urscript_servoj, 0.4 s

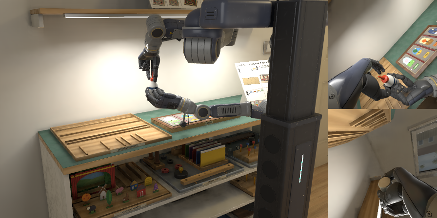R joints -12 11 -50 80 23 25 -129, 426 207 1044, 83 22 51, -22 97 -7, 8, tips 15 35 123, 23 59 125, 6 59 125, -10 43 57, -22 42 52. L joints -54 97 76 128 -67 -96 -88, 403 208 1104, 0 0 -100, -96 27 0, 51, tips 15 -14 124, 24 -79 125, 6 -80 125, -10 -40 66, -21 -39 60. Torso joints 630. Base. Camera -711 851 1337, 82 -51 -28, -53 -85 -1
servoj([-0.2092, 0.1968, -0.8811, 1.4000, 0.4045, 0.4320, -2.2480]) # right
rq_move(233) # right
set_thumb([0.015, 0.035, 0.123]) # right
set_index([0.023, 0.059, 0.125]) # right
set_middle([0.006, 0.059, 0.125]) # right
set_ring([-0.010, 0.043, 0.057]) # right
set_little([-0.022, 0.042, 0.052]) # right
servoj([-0.9356, 1.7012, 1.3333, 2.2333, -1.1669, -1.6716, -1.5284]) # left
rq_move(119) # left
set_thumb([0.015, -0.014, 0.124]) # left
set_index([0.024, -0.079, 0.125]) # left
set_middle([0.006, -0.080, 0.125]) # left
set_ring([-0.010, -0.040, 0.066]) # left
set_little([-0.021, -0.039, 0.060]) # left
set_torso([0.630])
set_base([0.000, 0.000, 0.0000])

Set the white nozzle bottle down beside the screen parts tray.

servoj([-0.2077, 0.1970, -0.8814, 1.4012, 0.4038, 0.4302, -2.2465]) # right
rq_move(254) # right
set_thumb([0.014, 0.040, 0.122]) # right
set_index([0.023, 0.057, 0.124]) # right
set_middle([0.006, 0.056, 0.123]) # right
set_ring([-0.010, 0.042, 0.057]) # right
servoj([-0.9412, 1.6956, 1.3385, 2.2347, -1.1607, -1.6659, -1.5239]) # left
rq_move(143) # left
set_thumb([0.015, -0.018, 0.124]) # left
set_index([0.024, -0.075, 0.125]) # left
set_middle([0.006, -0.075, 0.125]) # left
set_ring([-0.010, -0.041, 0.066]) # left
